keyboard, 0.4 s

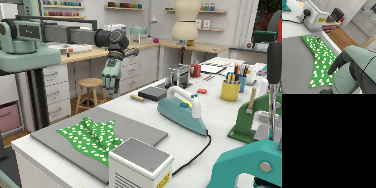R -102 318 849, -1 100 -3, -22 -3 -98, 23, tips 15 20 124, 15 74 125, 7 44 75, -10 40 66. Camera 450, 1 35 94, 100 -3 0

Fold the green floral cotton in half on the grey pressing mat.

> a4 f63 s44 e1
